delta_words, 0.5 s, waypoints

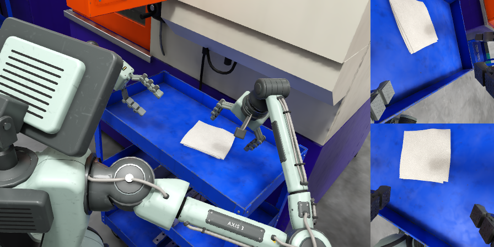R 185 580 752, -18 88 44, 77 40 -49, 116. L -46 590 871, 78 54 -30, 42 -82 -38, 116. Camera 1450, 6 60 80, 100 -10 0

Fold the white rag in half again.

done
